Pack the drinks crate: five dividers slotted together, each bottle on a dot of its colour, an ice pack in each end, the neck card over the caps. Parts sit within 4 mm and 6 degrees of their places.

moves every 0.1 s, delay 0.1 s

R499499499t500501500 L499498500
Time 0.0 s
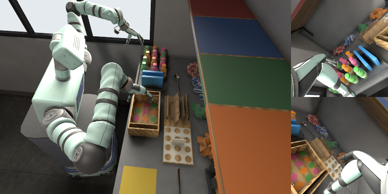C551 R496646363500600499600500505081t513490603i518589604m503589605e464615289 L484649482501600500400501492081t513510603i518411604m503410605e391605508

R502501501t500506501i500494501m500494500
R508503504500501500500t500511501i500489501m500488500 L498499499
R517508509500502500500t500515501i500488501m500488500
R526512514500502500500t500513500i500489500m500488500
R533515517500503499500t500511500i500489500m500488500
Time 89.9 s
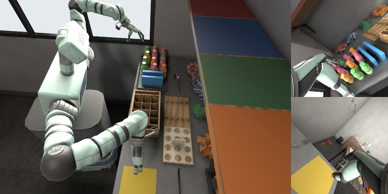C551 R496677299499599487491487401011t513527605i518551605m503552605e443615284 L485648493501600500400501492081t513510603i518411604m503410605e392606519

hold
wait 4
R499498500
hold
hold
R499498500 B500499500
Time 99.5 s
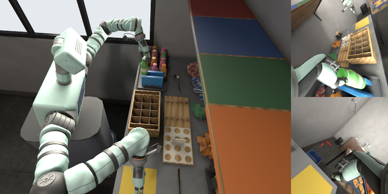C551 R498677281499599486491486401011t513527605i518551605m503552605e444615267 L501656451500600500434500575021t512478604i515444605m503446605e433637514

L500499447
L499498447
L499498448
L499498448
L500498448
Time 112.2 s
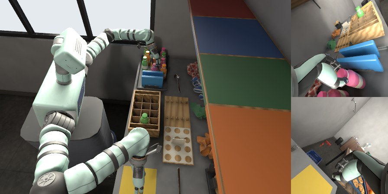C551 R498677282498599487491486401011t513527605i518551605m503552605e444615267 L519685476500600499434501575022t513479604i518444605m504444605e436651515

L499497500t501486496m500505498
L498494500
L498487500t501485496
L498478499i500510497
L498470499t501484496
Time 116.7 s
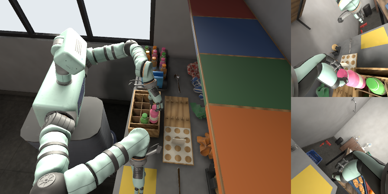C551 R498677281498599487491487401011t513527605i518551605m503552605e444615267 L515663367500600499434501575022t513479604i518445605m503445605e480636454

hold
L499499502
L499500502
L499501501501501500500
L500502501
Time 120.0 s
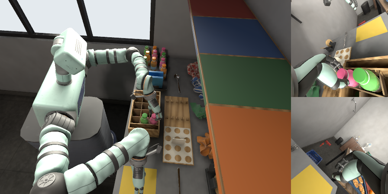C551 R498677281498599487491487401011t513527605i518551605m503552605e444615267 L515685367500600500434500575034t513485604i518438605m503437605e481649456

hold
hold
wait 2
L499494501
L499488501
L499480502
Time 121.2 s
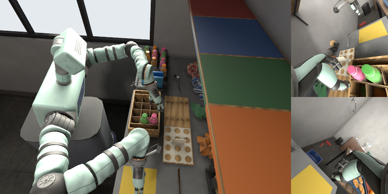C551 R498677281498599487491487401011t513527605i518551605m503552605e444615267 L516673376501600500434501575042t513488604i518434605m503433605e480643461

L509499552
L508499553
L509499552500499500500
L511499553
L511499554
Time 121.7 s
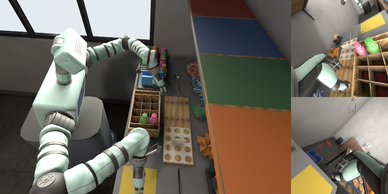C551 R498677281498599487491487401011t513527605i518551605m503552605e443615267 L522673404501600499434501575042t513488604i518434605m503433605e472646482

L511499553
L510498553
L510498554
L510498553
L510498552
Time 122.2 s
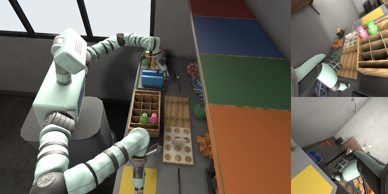C551 R498677281498599487491487401011t513527605i518551605m503552605e443615267 L528672434501600499434501575042t513488604i518434605m503433605e461648497

L510498552
L510498552
L509500551
L508501549
L506506541
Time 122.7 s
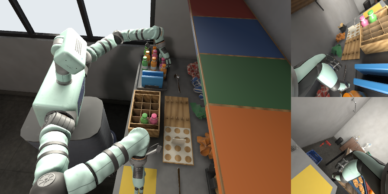C551 R498677281499599487491487401011t513527605i518551605m503552605e443615267 L533673463501600499434501575042t513488604i518434605m503433605e454649504

L504511529
L501517516
L500519505
L499518501
L498515500500500499500
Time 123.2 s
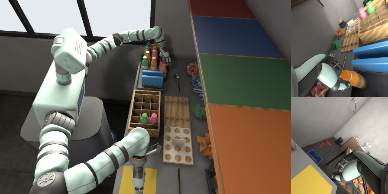C551 R498677281498599487491487401011t513527605i518551605m503552605e443615267 L535682475501600499434501575042t513488604i518434605m503433605e451653506

L498509499
L499505500
hold
hold
hold
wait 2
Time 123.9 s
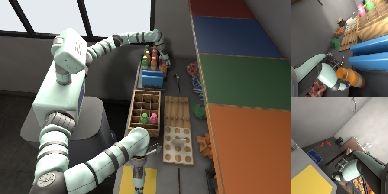C551 R498677281498599487491487401011t513527605i518551605m503552605e444615267 L535686475501600499434501575042t513488604i518434605m503433605e451655506

L498498499
hold
L499499499
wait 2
Lt500496500i500503500m500502500
Lt500494500i500505500m500505500
hold
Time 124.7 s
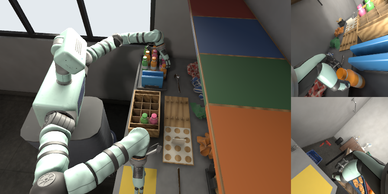C551 R498677281498599487491487401011t513527605i518551605m503552605e444615267 L535686474501600499434501575041t513488604i518434605m503434605e451655506

Lt500495500i500505500m500505500
Lt500496500i500505500m500505500
Lt500496500i500505500m500505500
Lt500496500i500505500m500505500
Lt500496500i500505500m500505500
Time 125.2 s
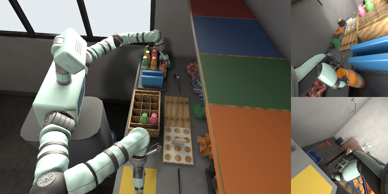C551 R498677281498599487491487401011t513527605i518551605m503552605e444615267 L535686474501600499434501575026t513480604i518442605m503441605e451655506

Lt499500500i500501500m501500500
Lt500492498i499504498m500501499
Lt501485496i499508497m500503498
Lt502480494i499512496m500506498
Lt502482495
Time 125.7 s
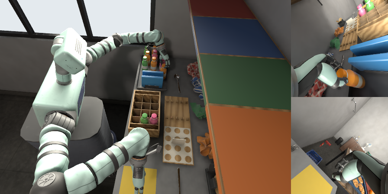C551 R498677281498599487491487401011t513527605i518551605m503552605e444615267 L535686474501600499434501575022t513478604i518444605m503443605e451655506

Li500513497m501507498
L499494500
L499490500
L499481500
L498471500
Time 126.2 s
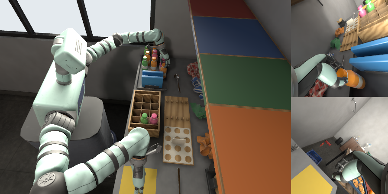C551 R498677282498599487491486401011t513527605i518551605m503552605e443615267 L535683474501600499434501575022t513478604i519445605m504444605e451654506

L498463499
L499458499
L500456500
L500457500
L497460496
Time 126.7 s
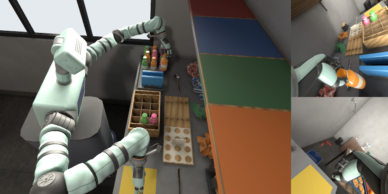C551 R498677281498599487491486401011t513527605i518551605m503552605e443615267 L535662475501600499434501575021t513478604i519445605m504444605e454645503

L494466489
L488477477
L482487465
L479494458
L478498453t503482494m500506498
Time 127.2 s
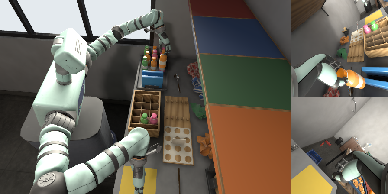C551 R498677281498599487491486401011t513527605i518551605m503552605e443615267 L530650462502600500434501575021t513478604i519445605m504444605e455638502

L477500453
L477499454
L477498453
L477498451
L478499451
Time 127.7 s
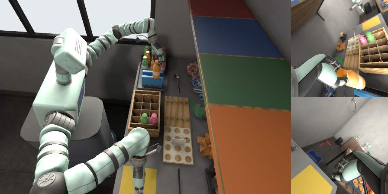C551 R498677281498599487491486401011t513527605i518551605m503552605e444615267 L517650433502600500434501575021t514478604i519444606m503444605e457636499

L479499452
L478498453
L476497454
L476497455
L477497454
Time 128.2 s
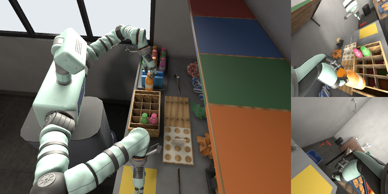C551 R498677281498599487491486401011t513527605i518551605m503552605e444615267 L507650409501600500434501575021t514478604i519444606m503444605e463633491

L478498453
L478499453
L477498454
L477498455
L478501460
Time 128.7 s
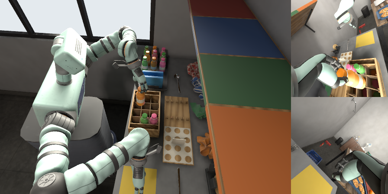C551 R498677281498599487491487401011t513527605i518551605m503552605e444615267 L495650383501600500434501575021t514478604i519444606m503444605e472625474

L481504467
L487510478
L493517489
L497521497
L499520500
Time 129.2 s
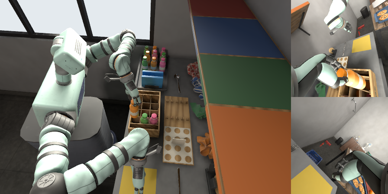C551 R498677281498599487491487401011t513527605i518551605m503552605e444615267 L488657369501600500434501575021t514478604i519444606m503444605e476623460

L499515501
L499509501
hold
hold
hold
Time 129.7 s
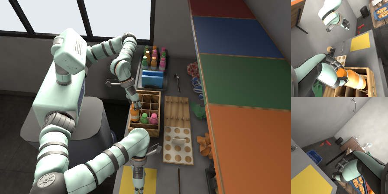C551 R498677281498599487491487401011t513527605i518551605m503552605e444615267 L488664369501600499434501575021t514478604i519444606m503444605e477628461

Lt501483495i498513495
L499499501
L499499502
hold
hold
hold
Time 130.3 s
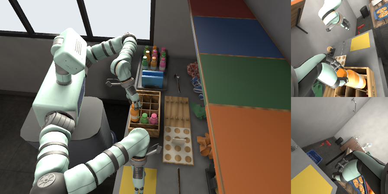C551 R498677281498599487491487401011t513527605i518551605m503552605e444615267 L489664369501600499434501575021t514478604i518445605m503444605e477628461

hold
L499499501
L499501501500500499500
L499503501501500499500
L499506501
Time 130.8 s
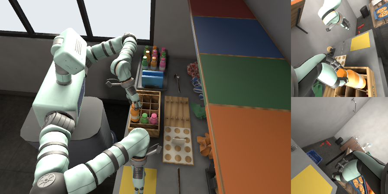C551 R498677281498599487491487401011t513527605i518551605m503552605e444615267 L489665369502600500434502575021t514478604i518445605m503444605e477629461

L499507501
L498508501
L498510501
L499512501
L499513501
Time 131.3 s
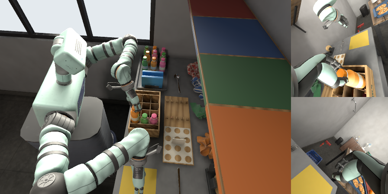C551 R498677281498599487491487401011t513527605i518551605m503552605e444615267 L489670369502600500434501575021t514478604i518445605m503444605e478631461

L499515501
L499516501t500482494i499512496
L499516501500500499500
L498516501
L498512501
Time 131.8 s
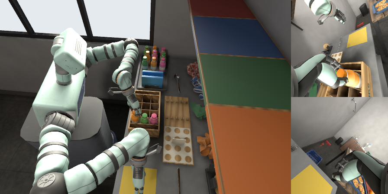C551 R498677281498599487491487401011t513527605i518551605m503552605e444615267 L489679369503600500434501575021t513478604i517445605m503444605e479638461

L498508501
L499505501
L499503501
hold
hold
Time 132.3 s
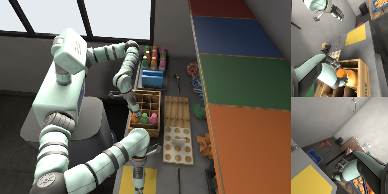C551 R498677281498599487491487401011t513527605i518551605m503552605e444615267 L489685369503600500434501575021t513478604i517445605m503444605e480641461

hold
L499499501t500491498i500506498m500503499
Lt500501500i500501500m500501500
Li500499500m500499500
Lt500501500i500498500m500498500
Lt500501500i500498500m500497500
Lt500502500i500497500m500497500
Lt500509500i500491500m500492500
Lt500508500i500492500
Lt500506500
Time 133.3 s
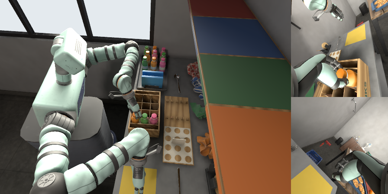C551 R498677281498599487491487401011t513527605i518551605m503552605e444615267 L489685369503600500434502575030t513482604i518440605m503439605e480641461

Lt500502500
hold
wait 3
L498494501
L498488501
L499480501
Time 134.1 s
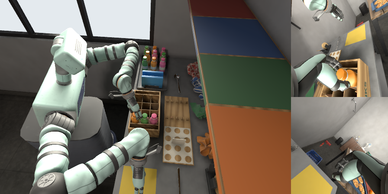C551 R498677281498599487491487401011t513527605i518551605m503552605e444615267 L489684369503600500434502575042t513488604i518434605m503434605e480641461

L499475503
L500477512
L503482523
L504489536
L504495547
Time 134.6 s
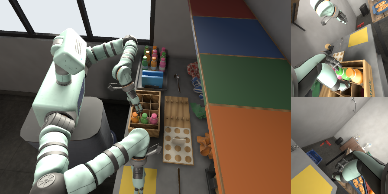C551 R498677281498599487491487401011t513527605i518551605m503552605e444615267 L489674374503600500434502575042t513488604i518434605m503434605e477634466

L503498552500500501500
L503499553
L504498552
L505498553
L505499554
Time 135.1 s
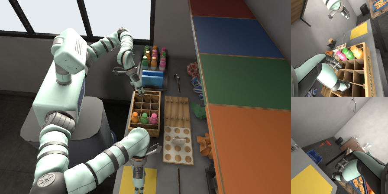C551 R498677281498599487491487401011t513527605i518551605m503552605e443615267 L492673402503600499434502575042t513488604i518434605m503434605e464637492

L505499554
L505499554500500501500
L505499553
L505498553
L504498553
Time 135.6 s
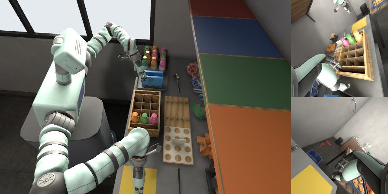C551 R498677281498599487491487401011t513527605i518551605m503552605e444615267 L494672431502600499434502575042t513488604i518434605m503434605e440637511

L504498552
L504499552
L505499551
L506498551
L506499551
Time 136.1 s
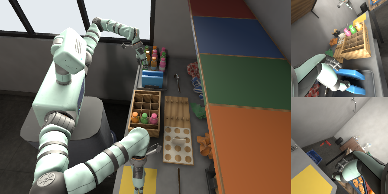C551 R498677281498599487491487401011t513527605i518551605m503552605e444615267 L497672460502600499434502575042t513488604i518434605m503434605e420633517

L505499550501500501500
L505500549
L505501546
L503507537
L502513526
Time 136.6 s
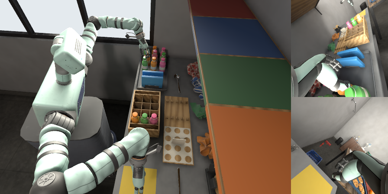C551 R498677281498599487491487401011t513527605i518551605m503552605e444615267 L500673488501600499434502575042t513488604i518434605m503434605e415631517

L501517513
L499519504500500500500
L498517500
L498514499
L499509499
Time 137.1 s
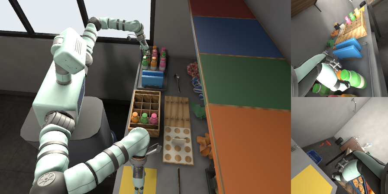C551 R498677282498599487491486401011t513527605i518551605m503552605e444615267 L501682496501600499434501575042t513488604i518434605m503434605e415633518

L499505499
hold
L499499500
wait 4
L499498499
L499498498
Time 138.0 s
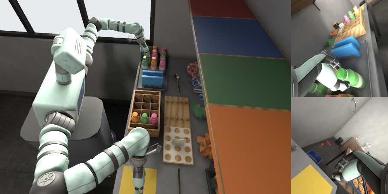C551 R498677282498599487491486401011t513527605i518551605m503552605e444615267 L501686496501600499434501575042t513488604i518434605m503434605e415634518

hold
hold
hold
Lt500494500i500505500m501505500
hold
Li500505500
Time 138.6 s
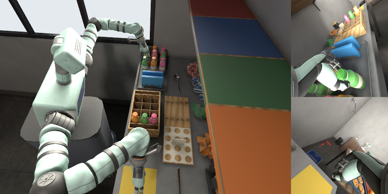C551 R498677282498599487491486401011t513527605i518551605m503552605e444615267 L501686495501600499434501575038t513486604i518436605m503436605e415634518

Lt500496500i500505500m500505500
Lt500496500i500505500m500505500
Lt500496500
Lt500496500i500505500m500505500
Lt500501500i500501500m499500500
Lt500493498i500504499m500502499
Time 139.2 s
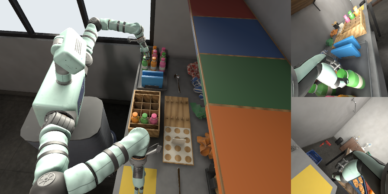C551 R498677282498599487491486401011t513527605i518551605m503552605e444615267 L501685495501600499434501575025t513480605i518443605m504443605e415634518

Lt501486496i500508497m500504498
Lt502480495i499511497m500506498
Lt501485496i499509497m500505498
Lt501488497i499507498
Li500508498
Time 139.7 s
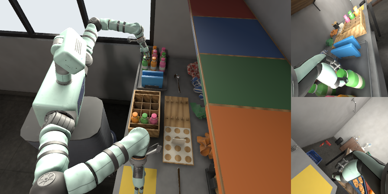C551 R498677282498599487491486401011t513527605i518551605m503552605e444615267 L501686495501600499434501575022t513478604i517444605m503443605e415634518

Lm501505499
hold
hold
L498495499
L499491499
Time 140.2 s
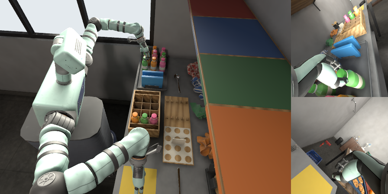C551 R498677282498599487491486401011t513527605i518551605m503552605e444615267 L501685495501600499434501575022t513478604i518444605m504443605e415634518

L500482500
L500472500
L499464500t500488497m500506498
L499458499t501486496i499509497
L499457500t501484495i499511497m500507497
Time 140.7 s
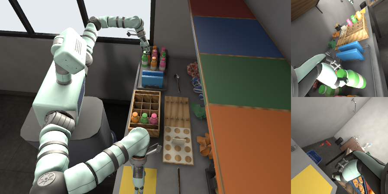C551 R498677282498599487491486401011t513527605i518551605m503552605e444615267 L501672495501600499434501575022t513478604i518444605m504443605e415632517

L499458499t501483495
L499461495
L500467488
L502477474
L504487460
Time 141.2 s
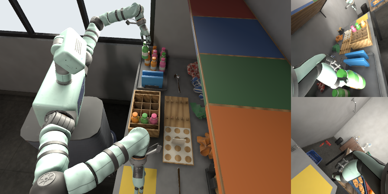C551 R498677282498599486491486401011t513527605i518551605m503552605e444615267 L502652492501600499434501575022t513478604i518445605m503444605e419631517

L504493452
L504496449e522502494
L505498448
L506499448
L505498449
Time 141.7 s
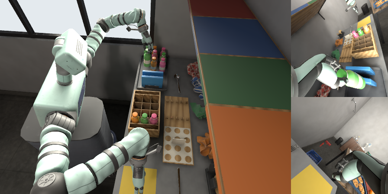C551 R498677281498599487491486401011t513527605i518551605m503552605e444616267 L505650465500600500434501575021t513478604i518445605m503444605e430633514

L503498449
L503498448
L504498448
L505499448
L505499448
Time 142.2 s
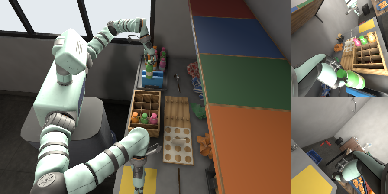C551 R498677281498599487491486401011t513527605i518551605m503552605e443616267 L509650436500600499434501575021t513478604i518445605m503444605e448634506

L504498449
L504498449
L505498450
L505498450
L505498451
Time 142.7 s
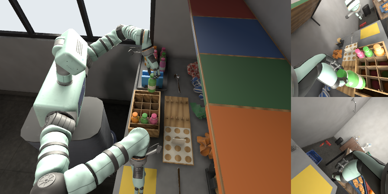C551 R498677281498599487491486401011t513527605i518551605m503552605e443616267 L512650407500600499434501575021t513478604i518445605m503444605e465631489

L505498452
L505501455
L504505461
L502511474
L501517487
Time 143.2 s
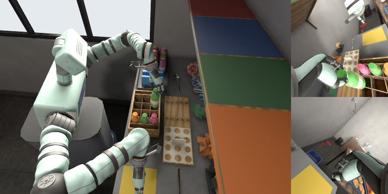C551 R498677281498599487491487401011t513527605i518551605m503552605e443616267 L515652382500600500434500575021t513478604i518445605m503444605e475629468

L500520496
L499521500
L499516501
L499509501
L498503501
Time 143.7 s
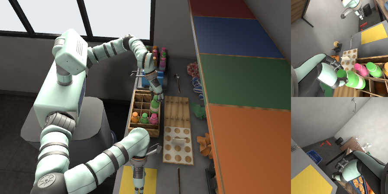C551 R498677281498599487491487401011t513527605i518551605m503552605e443616267 L516663380501600499434501575021t513478604i518445605m503444605e478634466

hold
hold
hold
hold
L499498502
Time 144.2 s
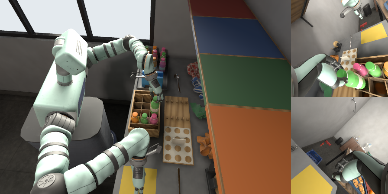C551 R498677281498599487491487401011t513527605i518551605m503552605e443616267 L516663380501600499434501575021t513478604i518445605m503444605e478635467

hold
L499498502
hold
hold
L498499501
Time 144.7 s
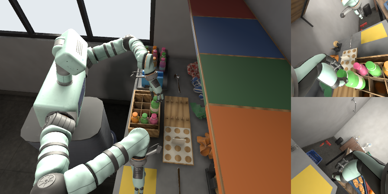C551 R498677281498599487491487401011t513527605i518551605m503552605e443616267 L516663380501600499434501575021t513478604i518445605m503444605e478635467

L498500500
L498501500501500499500
L498502500
L497503500500500499500
L498504501500500498500
